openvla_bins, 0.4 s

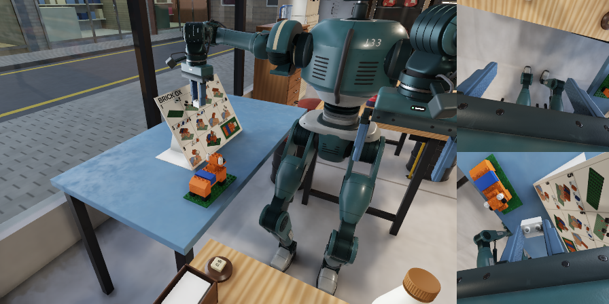R -101 -176 897, 0 86 50, -69 -37 63, 30. L 288 18 456, 0 86 50, -86 -26 44, 110. Base. Camera 575, 0 -86 -50

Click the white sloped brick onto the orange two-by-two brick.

163 182 129 129 100 113 0 128 128 128 128 128 128 255 128 128 128
